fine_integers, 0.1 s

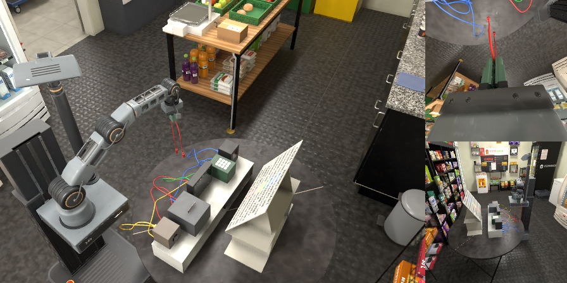R 122 590 376, 0 0 -100, -34 -94 0, 3. Base. Camera 1055 -322 1535, -42 56 -72, 79 61 1
12184,58977,37578,30936,-5387,73,324,0,0,0

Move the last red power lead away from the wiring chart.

12023,59987,36716,30952,-5297,80,0,-6,1,3
